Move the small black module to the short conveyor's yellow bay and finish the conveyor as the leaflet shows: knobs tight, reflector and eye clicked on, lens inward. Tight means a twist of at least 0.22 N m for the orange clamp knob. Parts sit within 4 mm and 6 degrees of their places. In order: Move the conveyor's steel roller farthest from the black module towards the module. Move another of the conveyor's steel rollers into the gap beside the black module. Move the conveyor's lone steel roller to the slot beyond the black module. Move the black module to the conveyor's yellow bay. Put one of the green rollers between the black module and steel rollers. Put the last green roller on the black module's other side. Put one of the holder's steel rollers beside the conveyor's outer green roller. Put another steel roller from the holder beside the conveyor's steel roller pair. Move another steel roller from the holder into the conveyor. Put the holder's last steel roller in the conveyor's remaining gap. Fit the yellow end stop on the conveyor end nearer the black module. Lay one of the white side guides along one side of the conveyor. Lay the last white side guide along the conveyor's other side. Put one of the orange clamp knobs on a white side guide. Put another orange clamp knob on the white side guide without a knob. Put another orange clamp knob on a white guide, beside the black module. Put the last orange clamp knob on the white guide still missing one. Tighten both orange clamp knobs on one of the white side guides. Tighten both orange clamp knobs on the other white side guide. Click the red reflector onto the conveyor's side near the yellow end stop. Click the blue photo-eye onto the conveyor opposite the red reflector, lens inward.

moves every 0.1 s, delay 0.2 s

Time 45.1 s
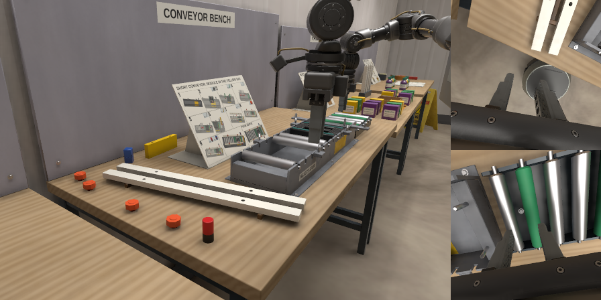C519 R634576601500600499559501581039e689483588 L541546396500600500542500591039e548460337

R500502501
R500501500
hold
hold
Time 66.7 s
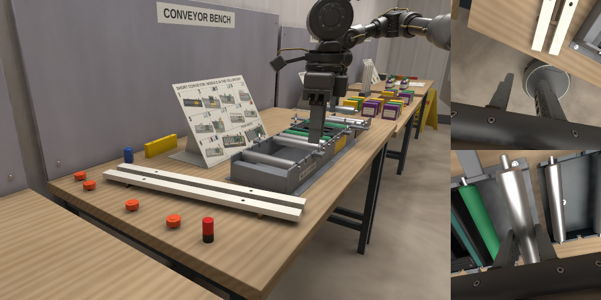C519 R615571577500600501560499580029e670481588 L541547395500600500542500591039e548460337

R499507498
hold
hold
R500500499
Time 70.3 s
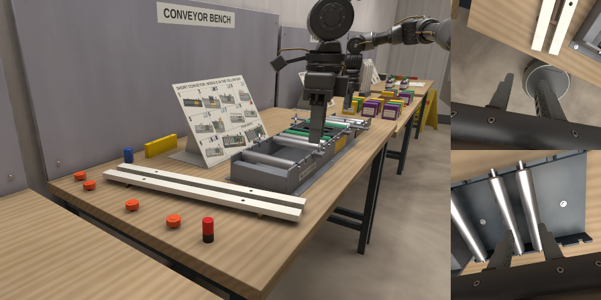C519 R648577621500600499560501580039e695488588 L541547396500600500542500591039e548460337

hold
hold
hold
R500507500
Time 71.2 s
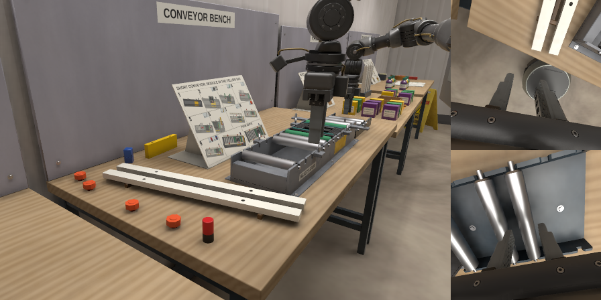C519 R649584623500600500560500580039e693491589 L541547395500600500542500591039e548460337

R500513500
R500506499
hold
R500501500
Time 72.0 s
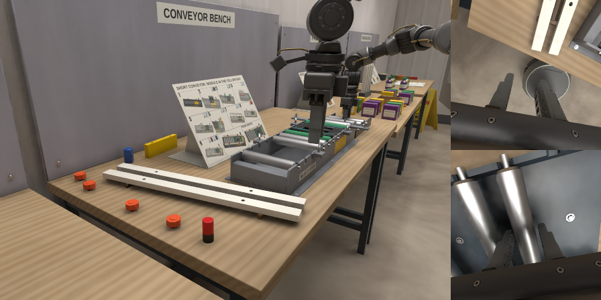C519 R649595623500600500560500580039e692496589 L541547395500600500542500591039e548461337

hold
hold
R500492500
R500482499
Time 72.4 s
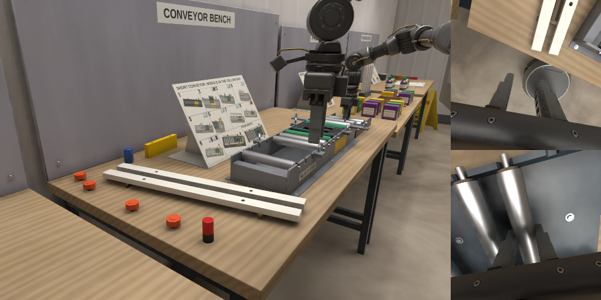C519 R649595623500600500560500580029e692496589 L541547395500600500542500591039e548461337

R499467498
R497458495
R487458482
R476466467
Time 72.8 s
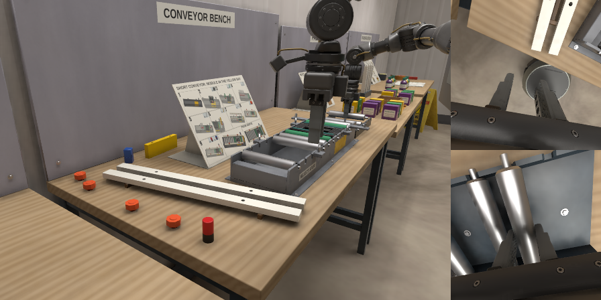C519 R649586623499600500560500580029e694495589 L541547396500600500542500591039e548461337

R467479454
R461489447
R460495444
R460496443e469490501
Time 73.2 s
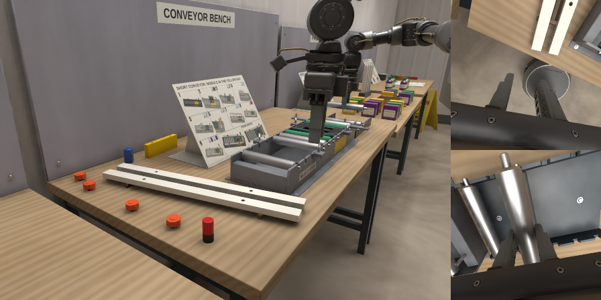C519 R639574609500600501560500580029e695491588 L541547395500600500542500591039e548461337

R460497443e464488500
R459497443e456484497
R460498443e451483494
R459497442e446484490
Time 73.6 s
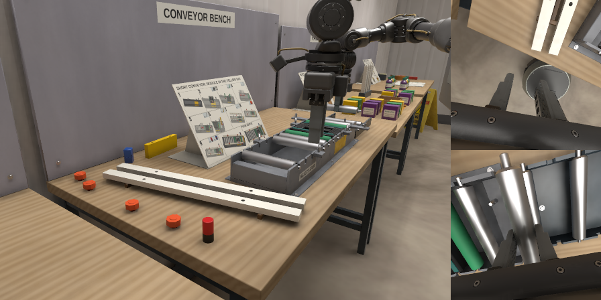C519 R622573587500600501560499580029e682487589 L541547396500600500542500591039e548461337

R460497443e445489487
R460497443e444493484
R460497444e444494480
R461497444e443496475
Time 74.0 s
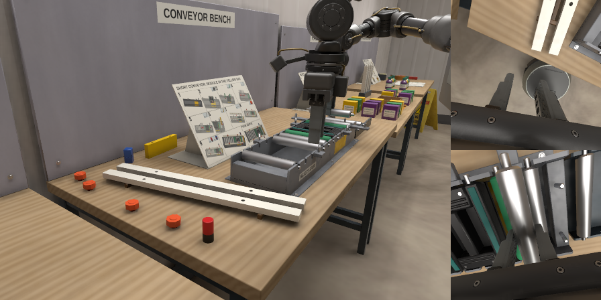C519 R606572564500600501560499580029e661481586 L541547395500600500542500591039e548461337

R460497444e444495471
R461497444e446496467
R461497444500500501500e447497462
R461497445e450495458
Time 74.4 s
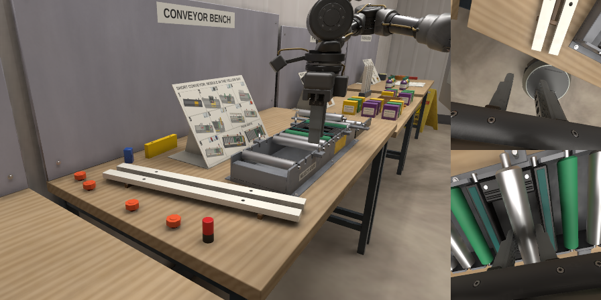C519 R589571542500600500560500580029e637479576 L541547396500600500542500591039e548461337

R461497444e453489453
R461497444e456491449
R461496445e460497448
R460497445e463502446
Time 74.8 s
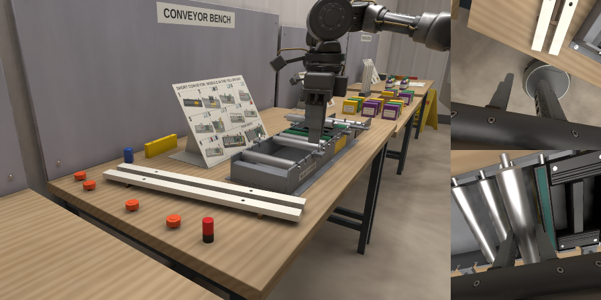C519 R573570519500600501560500580029e616477559 L541547396500600500542500591039e548461337

R464503450e469505449
R469508456
R479513470
R488514484
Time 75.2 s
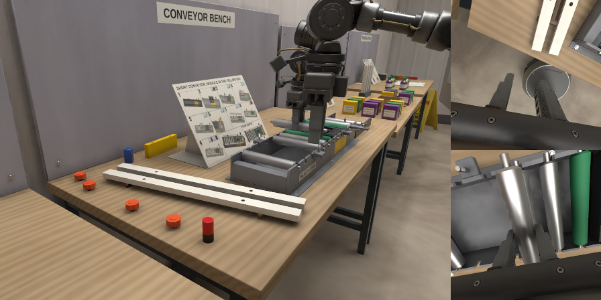C519 R557570498500600501560500580029e600477538 L541547395500600500542500591039e548461337

R496512495
R499507500
hold
hold
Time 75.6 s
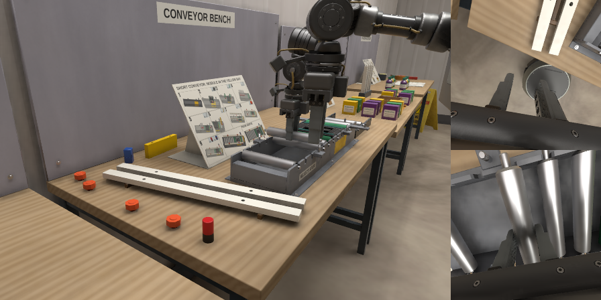C519 R552576491499600501560500580029e595481528 L541547395500600500542500591039e548461337

hold
R501508500
R501516501
R501522501
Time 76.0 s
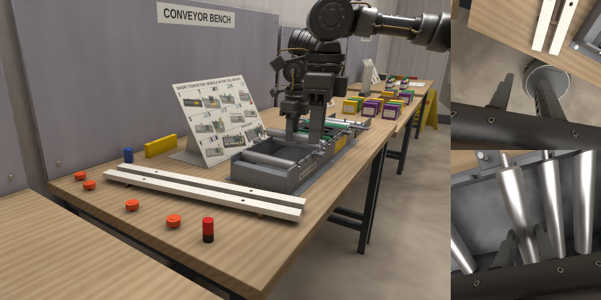C519 R552576491499600501560500580029e595482528 L541547395500600500542500591039e548461337

R500521500
R500516500
R500509500500500500510
hold
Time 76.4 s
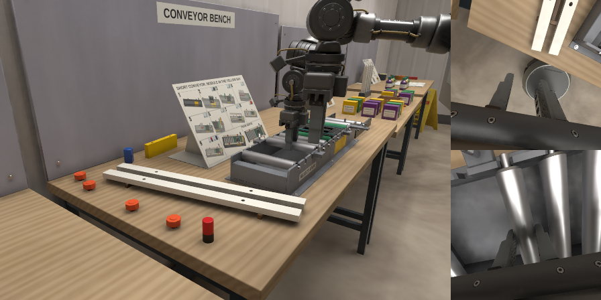C519 R552585491499600500560500580029e594488527 L541547395500600500542500591039e548461337

hold
hold
hold
hold
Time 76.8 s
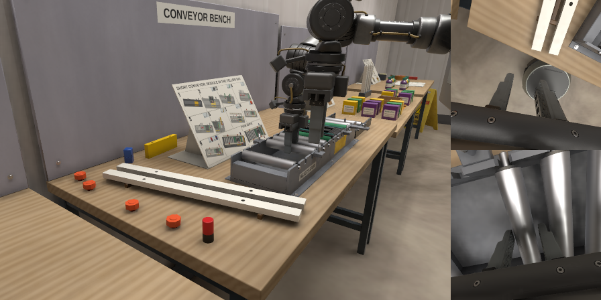C519 R552586491499600500560500580039e593489527 L541547395500600500542500591039e548461337

R501491500
R501482500
R501475501
R504473504
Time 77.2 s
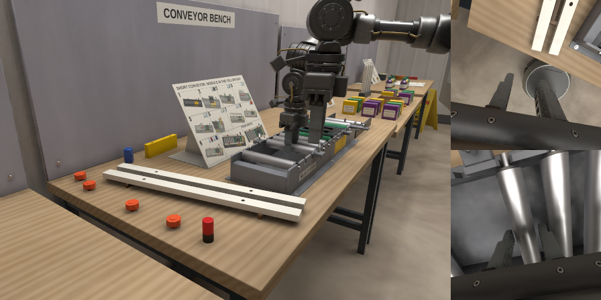C519 R552584491499600500559500580039e594489527 L541547395500600500542500591039e548461337

R513476516
R523483531
R532491545
R537496553e532491552
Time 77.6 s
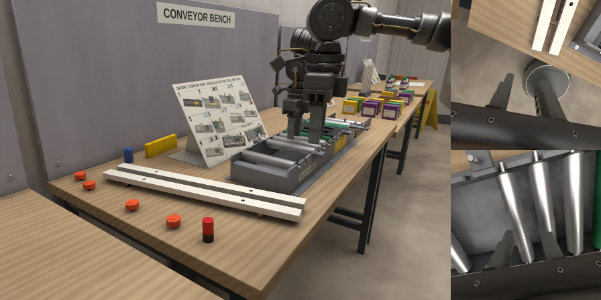C519 R556574495499600501560500580039e596481532 L541547395500600500542500591039e548461337

R540499557e538493554
R541499557e542496552
R540499555e544496547
R540499555
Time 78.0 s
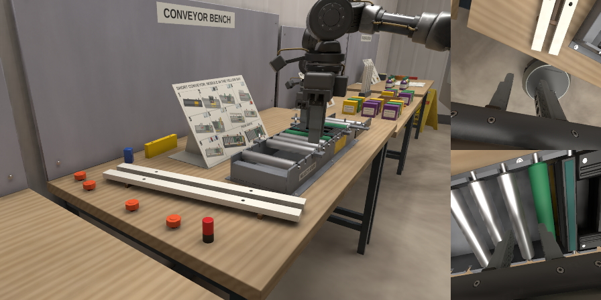C519 R571573517499600500560500580039e609478552 L541547396500600500542500591039e548461337

R540499556
R540499557
R541499556
R541499556e558500529
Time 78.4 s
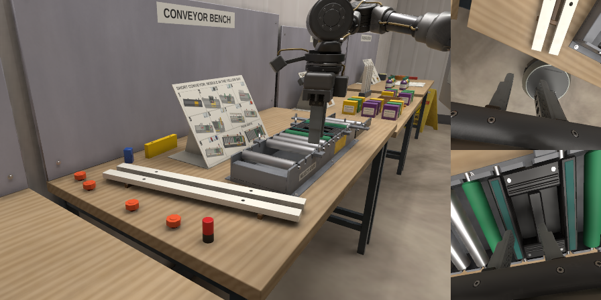C519 R587572539499600500560500580039e629477571 L541547395500600500542500591039e548461337

R540498555e556500523
R539498556e557504520
R539499555e556506516
R540500556e554508512
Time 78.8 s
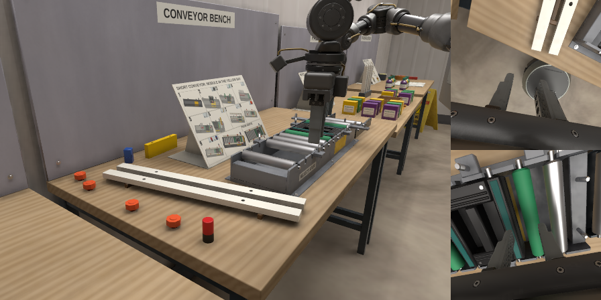C519 R605571562499600500559500580039e653477583 L541547395500600500542500591039e548461337

R540499556500500499500e549508508
R540499556e545508505
R539499556
R539500555
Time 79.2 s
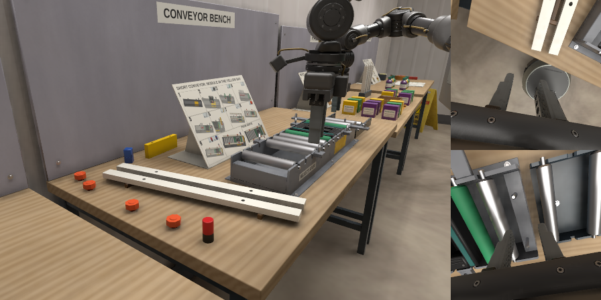C519 R621571585500600499559501580039e676481588 L541547395500600500542500591039e548461337

R537504552
R532509545
R523514532
R512515518
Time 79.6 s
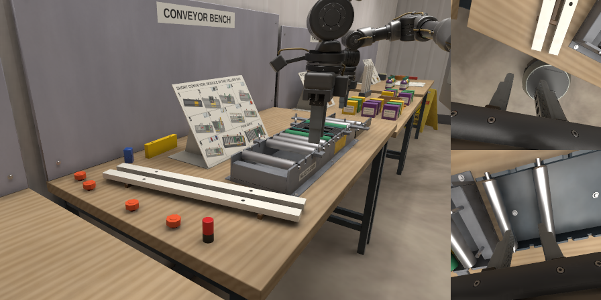C519 R637572606499600499559501580039e691485588 L541547395500600500542500591039e548461337

R504512508
R501507503
R499503500
hold
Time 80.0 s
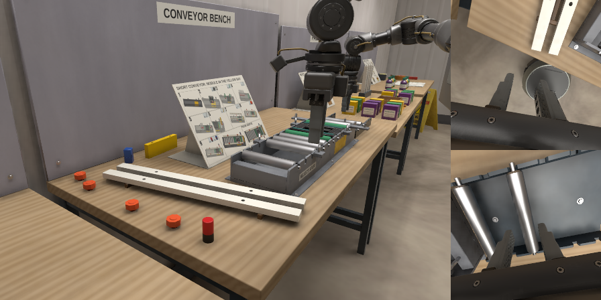C519 R642578613500600500559500580039e694488588 L541547395500600500542500591039e548461337

R500500500
hold
hold
R500507500
R499515500
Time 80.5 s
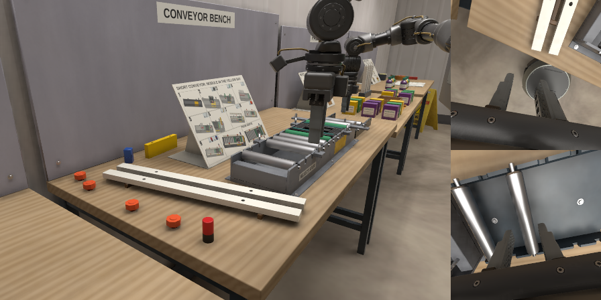C519 R642578613500600500559500580039e693488588 L541547395500600500542500591039e548461337

R500526500
R499533500e494515503
R500531500
R500523500
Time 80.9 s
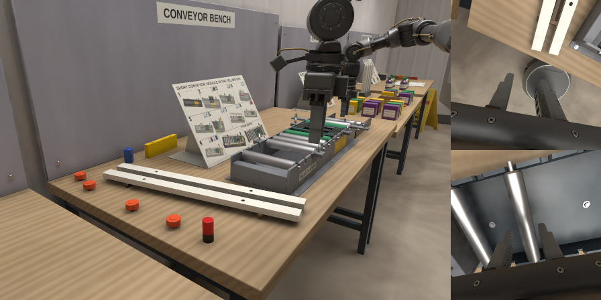C519 R642586613500600500560500580039e692490589 L541547395500600500542500591039e548461337

R500513500
R500506500
R500502500
hold
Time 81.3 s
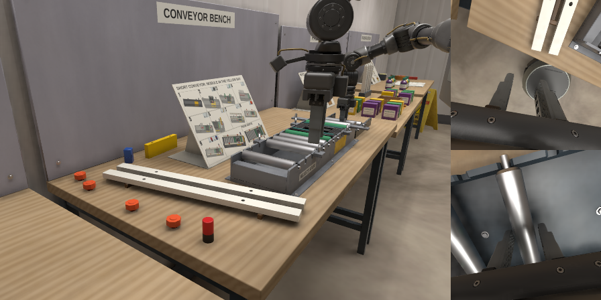C519 R642594613500600500559500580039e689495589 L541547396500600500542500591039e548460337

hold
R500500500500500500461
hold
hold
hold
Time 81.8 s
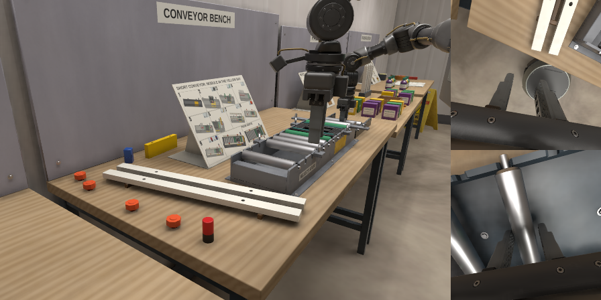C519 R642595613500600500559500580036e689495589 L541547395500600500542500591039e548460337

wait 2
R500492500
R500482500
R499467499
R497457494
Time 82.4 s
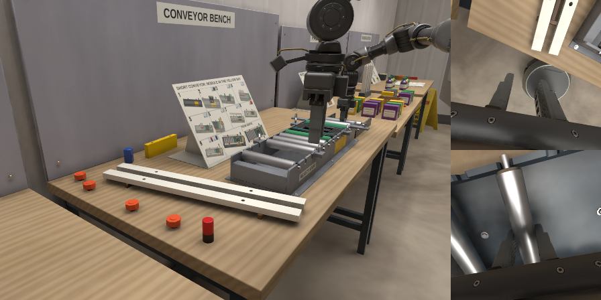C519 R642594613500600500559500580029e689495589 L541547396500600500542500591039e548460337

R487458481
R476467466
R466480454
R461489448e469487500
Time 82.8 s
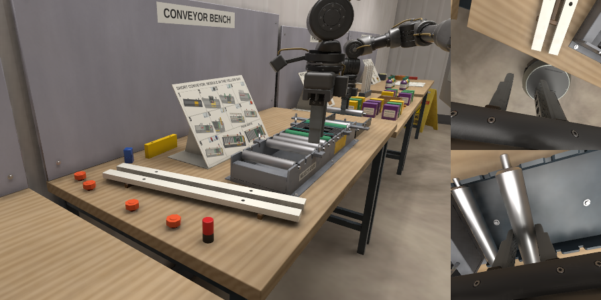C519 R640579610499600500560500580029e693491589 L541547396500600500542500591039e548460337

R460494444
R460495443
R460497443e452491495
R460498443e447485491
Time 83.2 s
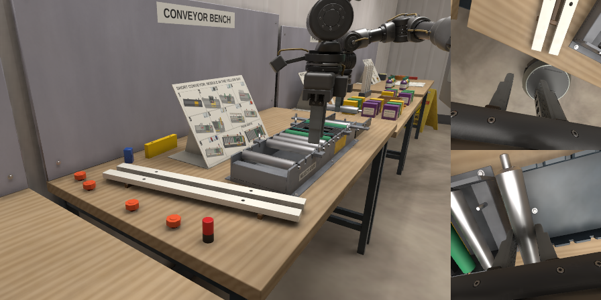C519 R625574591500600501560499580029e682486589 L541547396500600500542500591039e548460337

R460497444e445485487
R460497443e444490484
R460497443e443494480
R460497444e443496476
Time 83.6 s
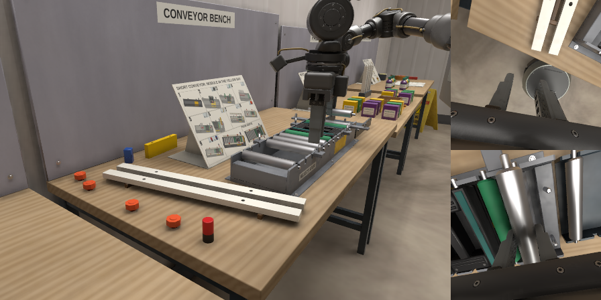C519 R608573568500600501560499580029e661481586 L541547396500600500542500591039e548460337

R460497444e444497472
R460497445e446497468
R460497444e447499464
R461496445e451498461
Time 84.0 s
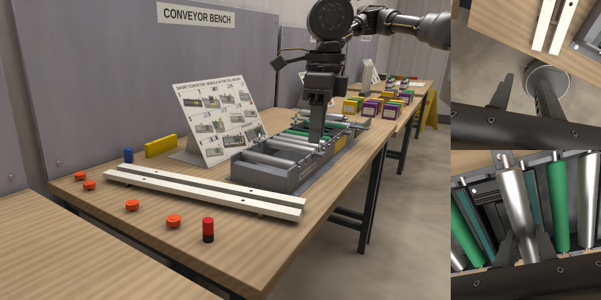C519 R592572546500600500560500580029e638479577 L541547395500600500542500591039e548460337

R461497445e452498455
R461497444e455490449
R461497444e459489446
R461496445
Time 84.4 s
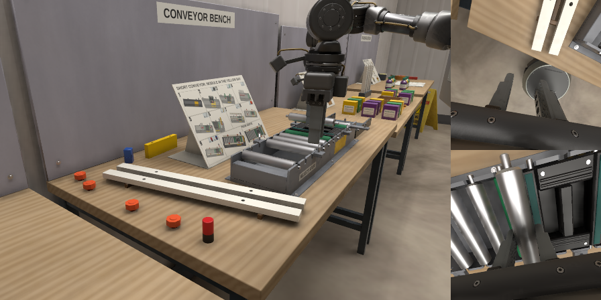C519 R575571523500600500559500580029e616478561 L541547395500600500542500591039e548460337

R460497445
R461498446
R463503449
R469508455
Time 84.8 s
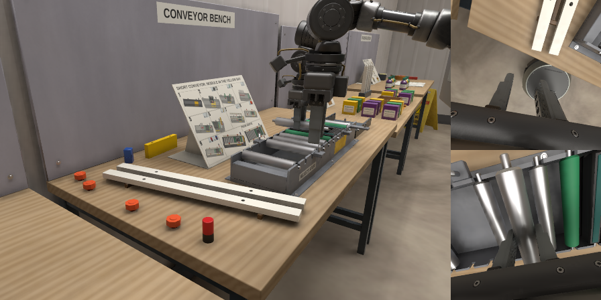C519 R558570501501600500560499580029e600476538 L541547395500600500542500591039e548460337

R479513469
R488514484
R495512496
R499507500
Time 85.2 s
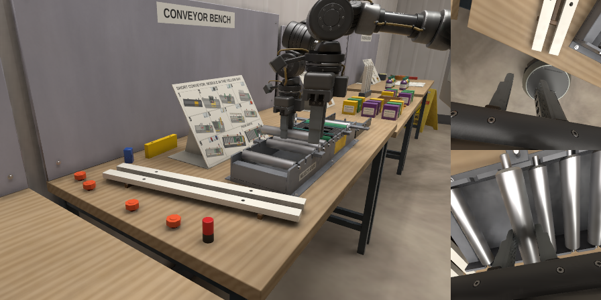C519 R545573483501600500559500580029e591481517 L541547395500600500542500591039e548460337

hold
hold
R500499500
hold
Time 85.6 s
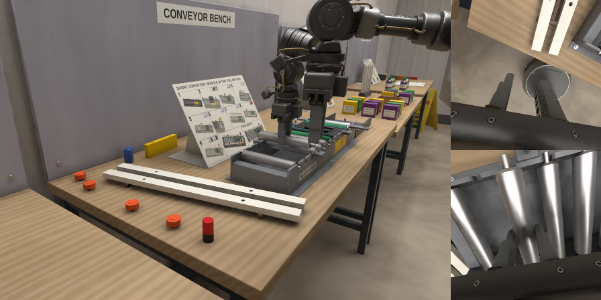C519 R544576482500600500559500580029e590484515 L541547396500600500542500591039e548460337

hold
hold
R500508500
R500516500
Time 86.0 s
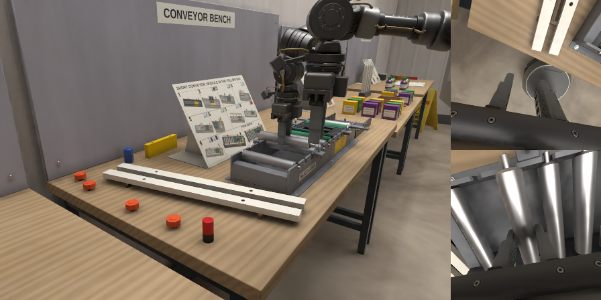C519 R544576482500600500559500580029e590484515 L541547395500600500542500591039e548460337

R501522500
R501521500
R501515500
R500508500500500501510
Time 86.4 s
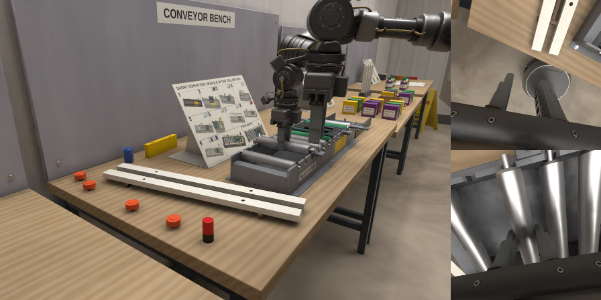C519 R544582482500600500559500580029e590488515 L541547395500600500542500591039e548460337

R500503500
hold
hold
hold
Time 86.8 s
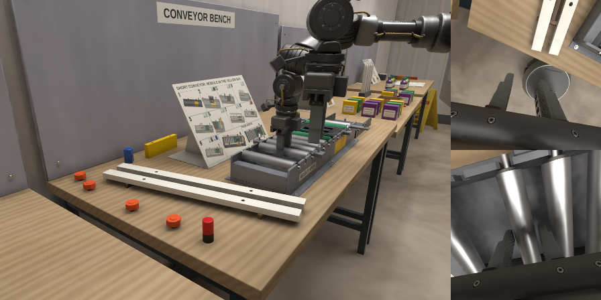C519 R544586482500600500559500580039e590491514 L541547395500600500542500591039e548460337

hold
hold
R500491500
R500482500
R501474501
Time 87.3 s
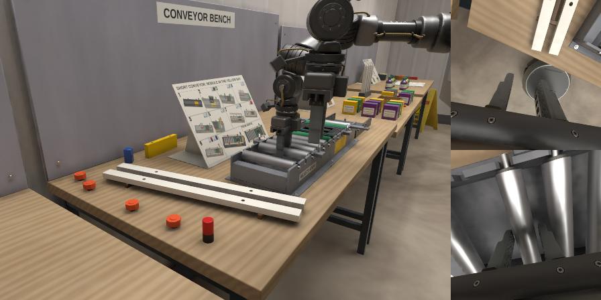C519 R544586482500600500559500580039e590491514 L541547395500600500542500591039e548460337

R504473504e504476507
R513477518e508479523
R523483533e514483541
R533491546e521488556
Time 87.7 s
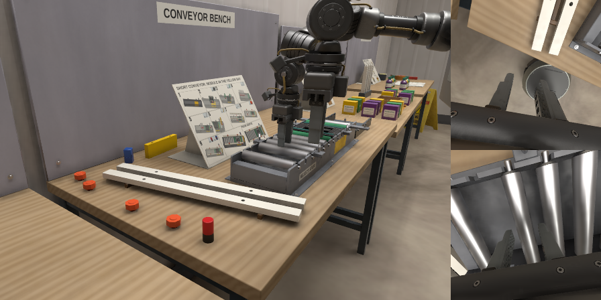C519 R545576483499600500559500581039e591484516 L541547395500600500542500591039e548460337

R539495555e526490559
R541499557e531493559
R541499556
R541499555
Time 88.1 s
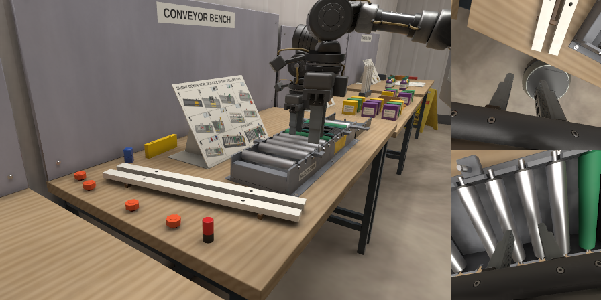C519 R559573502499600500559500580039e599479536 L541547396500600500542500591039e548460337

R541498556
R541499557
R541499557e548495542
R541499557
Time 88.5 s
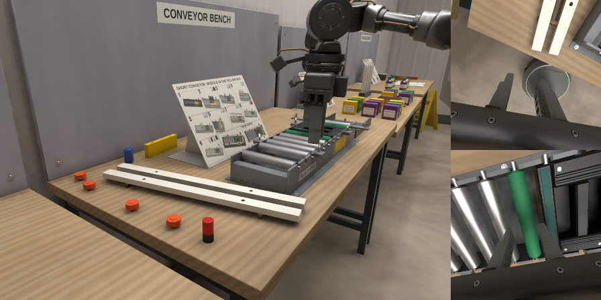C519 R576572524499600500559501580039e615477559 L541547395500600500542500591039e548460337

R541498556
R541499555
R540499555
R541499556e557503523
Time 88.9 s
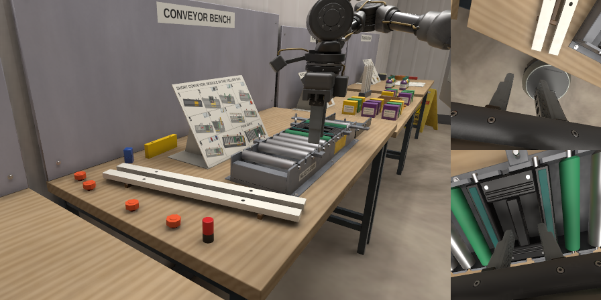C519 R593572547499600500559501580039e637476575 L541547395500600500542500591039e548460337

R541499557e556502518
R541499556
R540500555
R538504552
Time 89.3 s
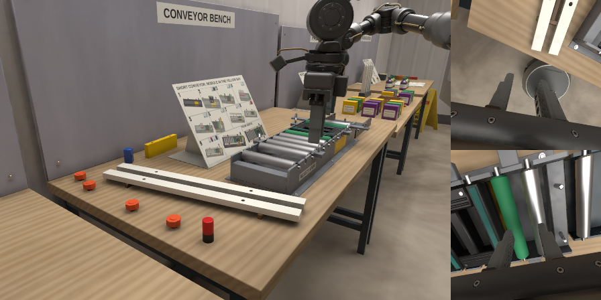C519 R610571570499600500559501581039e661477585 L541547396500600500542500591039e548460337

R533509546
R523514532
R513516518
R505513507
